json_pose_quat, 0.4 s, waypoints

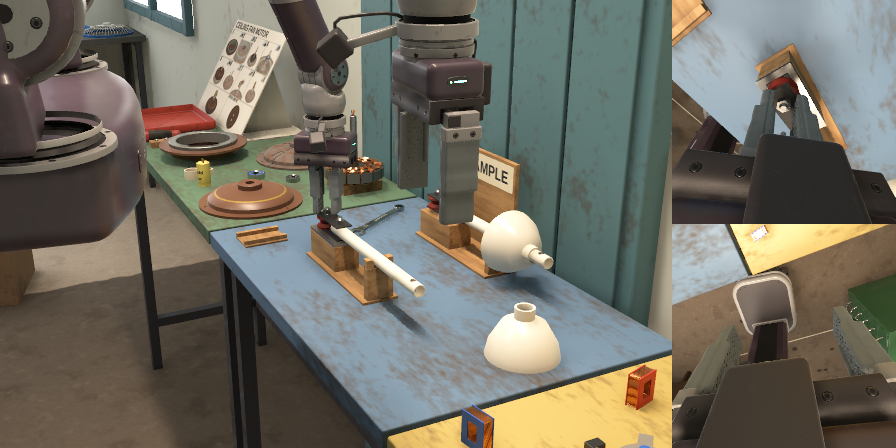R 397 -191 1134, 0 0 -100, 0 -100 0, 94. L 456 417 915, 0 -1 -100, 84 -54 1, 21. Camera 125 -855 1368, 25 90 -35, 96 -27 -2
{"right": {"position": [0.397, -0.191, 1.134], "rotation": [0.001, 1.000, 0.000, -0.001], "gripper": 0.094}, "left": {"position": [0.456, 0.417, 0.915], "rotation": [0.003, 0.879, 0.477, -0.001], "gripper": 0.021}}

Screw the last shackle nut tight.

{"left": {"rotation": [0.004, 0.880, 0.475, 0.000], "gripper": 0.018}}
